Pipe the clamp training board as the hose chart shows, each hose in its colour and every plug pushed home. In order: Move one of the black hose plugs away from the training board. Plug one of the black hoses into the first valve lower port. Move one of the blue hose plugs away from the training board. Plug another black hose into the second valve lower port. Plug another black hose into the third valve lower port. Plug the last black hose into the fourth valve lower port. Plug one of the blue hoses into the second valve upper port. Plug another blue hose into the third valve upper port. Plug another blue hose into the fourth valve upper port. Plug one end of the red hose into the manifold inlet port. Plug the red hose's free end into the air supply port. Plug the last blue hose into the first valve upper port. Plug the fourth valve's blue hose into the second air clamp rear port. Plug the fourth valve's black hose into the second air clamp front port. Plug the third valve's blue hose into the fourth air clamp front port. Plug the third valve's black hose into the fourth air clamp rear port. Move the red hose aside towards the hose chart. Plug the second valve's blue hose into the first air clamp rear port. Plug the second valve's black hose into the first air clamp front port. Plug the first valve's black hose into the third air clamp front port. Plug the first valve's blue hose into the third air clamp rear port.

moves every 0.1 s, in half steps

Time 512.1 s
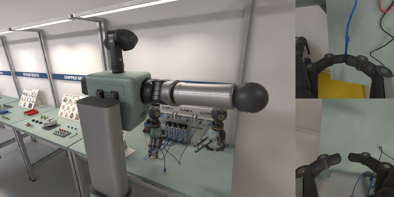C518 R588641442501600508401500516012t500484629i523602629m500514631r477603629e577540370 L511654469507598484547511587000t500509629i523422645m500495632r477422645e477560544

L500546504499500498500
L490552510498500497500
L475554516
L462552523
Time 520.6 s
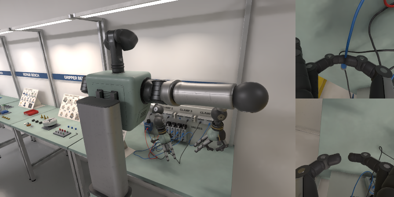C518 R588641442501600508401500516012t500484629i523602629m500514631r477603629e577540370 L530672487527594481492521597000t500508628i523412641m500496631r477412640e458588550

L515450544486468499500r500504502
L514450542485468497500m500509494r500505503
L514450542486466496500r500505503
L514450545486466496500r500504502
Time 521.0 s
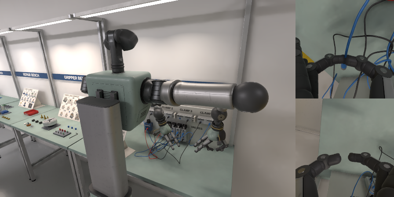C518 R588641442501600508401500516012t500484629i523602629m500514631r477603629e577540370 L534661497534592478469533589000t500508628i523412641m500496631r477417643e451585556

L514454545488468495500r500502501
L515454544489468492500r500501500
L518452545489466492500r500501500
L521454546489466492500
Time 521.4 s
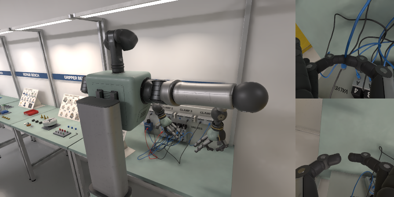C518 R588641442501600508401500516012t500484629i523602629m500514631r477603629e577540370 L538650507543588480449542575000t500508628i523412641m500496631r477420644e444584560

L524454548491466491500r500502501e484486513
L527454549492466490500r500502501
L531452552491466489500
L529456552494468490500
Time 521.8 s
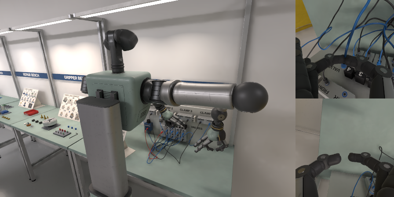C518 R588641442501600508401500516012t500484629i523602629m500514631r477603629e577540370 L545640518554583486435551557000t500508628i523412641m500496631r477422645e440582563

L527464549494470490500
L524474544495476491500
L518492533497486495500
L512506525501492497500
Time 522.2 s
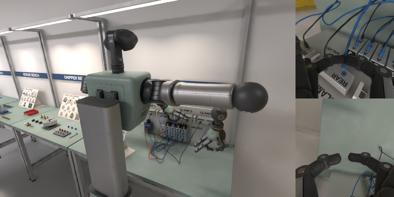C518 R588641442501600508401500516012t500484629i523602629m500514631r477603629e577540370 L551635528560580493430557543000t500508628i523412641m500496631r477422645e439581563

L505510513
hold
hold
hold
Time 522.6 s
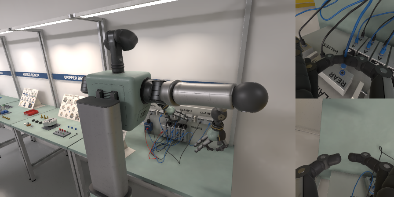C518 R588641442501600508401500516012t500484629i523602629m500514631r477603629e577540370 L552636530561579494429557542000t500508628i523412641m500496631r477422645e439582563

hold
hold
hold
L500498504
L503498510
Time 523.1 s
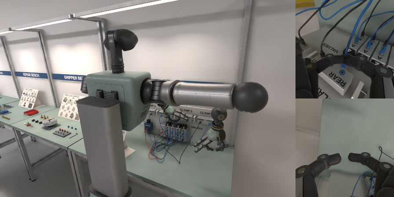C518 R588641442501600508401500516012t500484629i523602629m500514631r477603629e577540370 L553636531561579494429557542000t500508628i523412641m500496631r477422645e439582563

L504496511
L505498513
L506502510
L507502508
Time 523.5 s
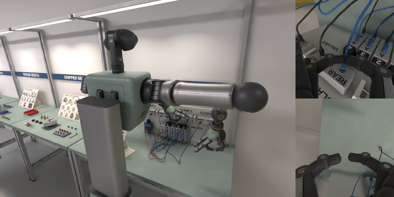C518 R588641442501600508401500516012t500484629i523602629m500514631r477603629e577540370 L555637533561579494429557542000t500508628i523412641m500496631r477422645e440581563

L508502510
L507498512
Lm500510493
Lt500493496m500512492
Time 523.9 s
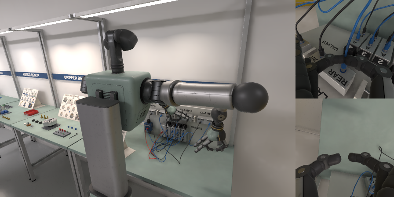C518 R588641441501600509401500516012t500484629i523602629m500514631r477603629e577540370 L555637534560579494429557542000t500508628i523412641m500495631r477422645e441581563

Lt500492495m500514490
Lt500491495m500516489
Lt500490494m500517488
L498496505t500489493m500519486
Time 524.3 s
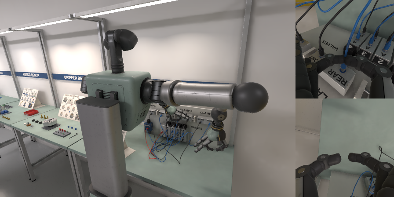C518 R588641442501600508401500516012t500484629i523602629m500514631r477603629e577540370 L556637534560579494429557542000t500507628i523412641m500496631r477422645e441581563

L497496502
L496496497
L493496492
L491496489t500490494m500517488
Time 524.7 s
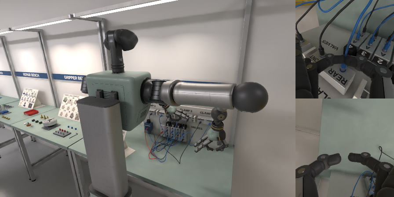C518 R588641442501600508401500516012t500484629i523602629m500514631r477603629e577540370 L555637534561579494429557542000t500507628i523412641m500496631r477422645e441581563

L491496487t500494496m500512492r500502500
L491496489t500495497m500510493e501494502
Lt500495498m500509494
Lr500499500
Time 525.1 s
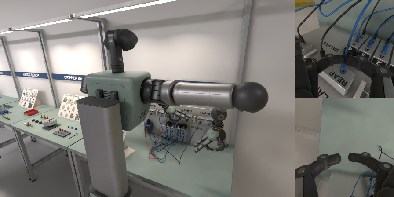C518 R588641442501600508401500516012t500484629i523602629m500514631r477603629e577540370 L554636532561579494429557542000t500508628i523412641m500496631r477424645e440581563

hold
hold
L497496502
L498496505
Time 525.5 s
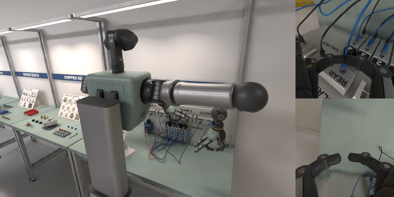C518 R588641442501600508401500516012t500484629i523602629m500514631r477603629e577540370 L554636533561579494429557542000t500507628i523412641m500495631r477423645e440581563

L502500508
L505504509
L506502510
L505498513t500495497m500510493
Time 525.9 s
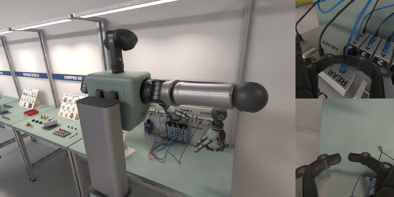C518 R588641442501600508401500516012t500484629i523602629m500514631r477603629e577540370 L556637534560579494429557542000t500507628i523412641m500495631r477423645e441581563

L503498514t500494496m500512492r500499500
Lt500492495m500514490
Lt500491495m500516489
Lt500490494m500517487
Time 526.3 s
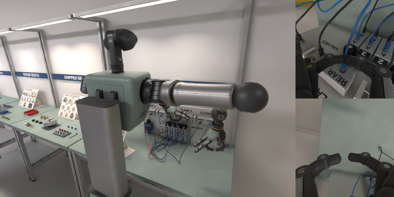C518 R588641442501600508401500516012t500484629i523602629m500514631r477603629e578540370 L556637534561579494430557542000t500507628i523412641m500495631r477422645e441581563

Lt500489493m500519486
L503492510
L507490512
L508492518
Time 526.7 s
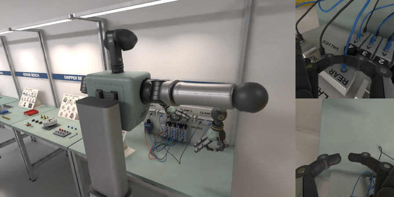C518 R588641442501600509401500516012t500484629i523602629m500514631r477603629e578540370 L556637534560579493430557542000t500507628i523412641m500496630r477422645e441580563

L509494525
L512494530
L513496527
L512494530
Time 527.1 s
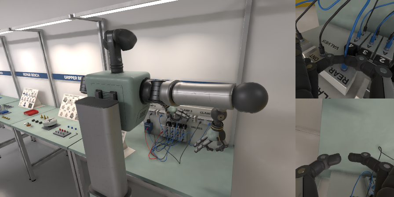C518 R588641441502600509401500516012t500484629i523602629m500514631r477603629e578540370 L557637535560580493430557543000t500507627i523412641m500496630r477422645e442580563

L513494532
hold
hold
L504494516
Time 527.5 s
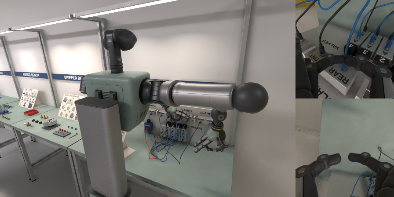C518 R588641441502600509401500516012t500484629i523602629m500514631r477603629e578540370 L557636535560580493430557542000t500507628i523412641m500496630r477422645e442580563

L495496503i500499499
L493498499t500494496i500496497m500512491r500494497
Lt500502499i500492495m500501497r500486492
Lt500507501i500490493m500492500r500480487
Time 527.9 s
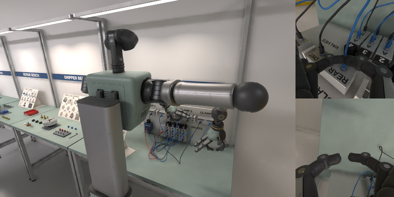C518 R589641442501600508401500516012t500484629i523602629m500514631r477603629e578540370 L556637535561579494429557542000t500508627i523407637m500495630r477413641e441581563

Lt500508501i500492494m500491500r500484489
L496496500t500508502m500491500r500488491
Lt500507502i500496496r500493494
Lt500502501i500496496m500499500
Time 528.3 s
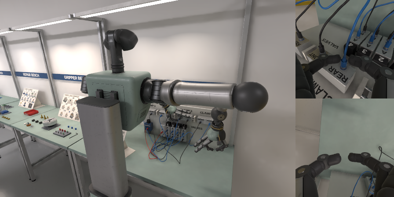C518 R588641442501600508401500516012t500484629i523602629m500514631r477603629e577540370 L556636536561579494429557542012t500516629i523401633m500486630r477398630e441581563

L496498497
L489488497t500499500i500498498r500497497
L477478496t500499500
L463472500500502500500
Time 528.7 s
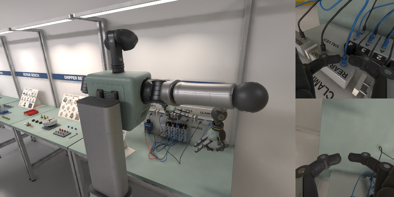C518 R588641442501600508401500516012t500484629i523602629m500514631r477603629e577540370 L553633535561579494430557542012t500516629i523403634m500486630r477399631e439580564

L448470506499504503500i500498498
L428470515500506504500r500497497e453474522
L412472523502506508500i500496497e437470526
L405478527503508510500e432476522
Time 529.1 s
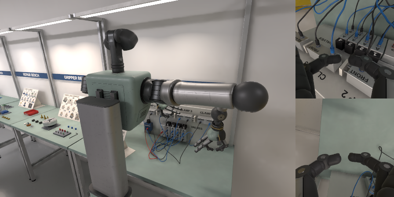C518 R588641442501600508401500516012t500484629i523602629m500514631r477603629e577540370 L537628539557582493429554546012t500515629i523404635m500486630r477399631e428575569

L402484529503510510500e427476517
L402490534503510510500i500496497
L403496535504510511500i500496496
L404502537505510513500i500497497
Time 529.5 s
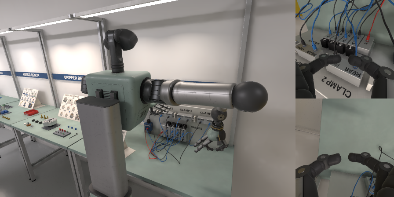C518 R588641442501600508401500516012t500484629i523602629m500514631r477603629e577540370 L518626545551585491429548552012t500515629i523400631m500486630r477399631e411570571

L405504539507508512500
L407508538507508512500
L406512541507508512500
L407514542507508512500
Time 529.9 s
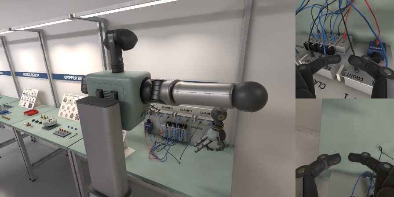C518 R588641442501600508401500516012t500484629i523602629m500514631r477603629e577540370 L495629556542591494429537559012t500515629i523398629m500486630r477399631e395567571

L406516541508508514500e433466491
L408516540509506513500e437460489
L409516541509506511500e443474484
L407518542507506512500
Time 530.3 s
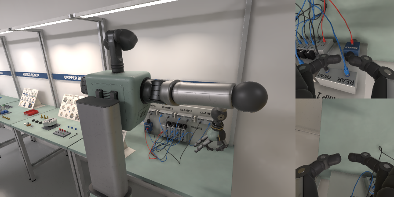C518 R588641442501600508401500516012t500484629i523602629m500514631r477603629e577540370 L475633565533594498429526565012t500515629i523398629m500486630r477399631e380561567

L410518543507506512500
L407520542508506514500
L407518542508506514500
L410516543507506512500
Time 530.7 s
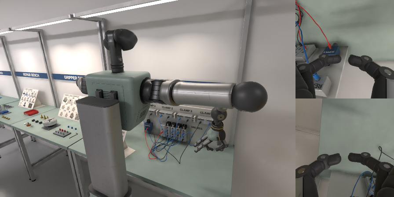C518 R588641442501600508401500516012t500484629i523602629m500514631r477603629e577540370 L455637575524597502430516570012t500515629i523398629m500486630r477399631e369559562

L410518543506506510500
L409518541504506511500
L408516544505506513500
L411516545504504511500
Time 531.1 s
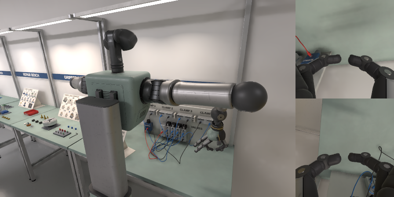C518 R588641442501600508401500516012t500484629i523602629m500514631r477603629e577540370 L435641585515599504432507573012t500515629i523398629m500486630r477399631e359558556

L414516543502504512500
L423514538502504512500e484492488
L435512531503502510500e488492491
L449508524501502506500e488492491
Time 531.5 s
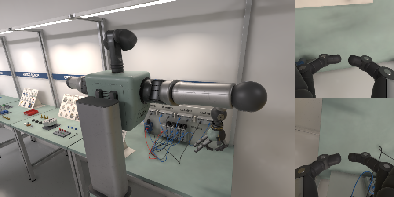C518 R588641442501600508401500516012t500484629i523602629m500514631r477603629e577540370 L420645594508600505434502575012t500515629i523398629m500486630r477399631e355556552

L463506516500502504500e495498496
L482500508
hold
hold
